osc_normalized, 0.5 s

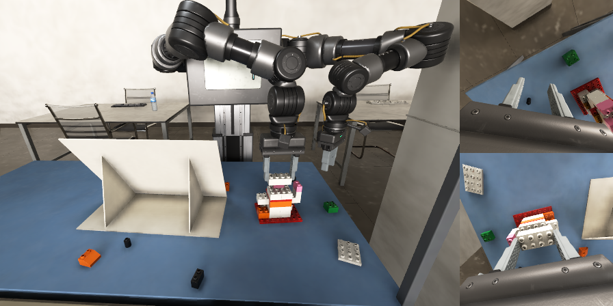R 463 116 141, 0 -1 -100, 3 -100 1, 62. L 341 314 112, 0 0 -100, 71 -70 0, 46. Base. Camera 996 -26 436, -92 1 -38, 2 100 -2

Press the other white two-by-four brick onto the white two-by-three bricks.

[0.005, 0.030, -0.031, 0.013, -0.001, 0.001, 0.04, 0.000, 0.000, 0.000, 0.000, 0.000, 0.000, 0.16, 0.000, 0.000, 0.000]
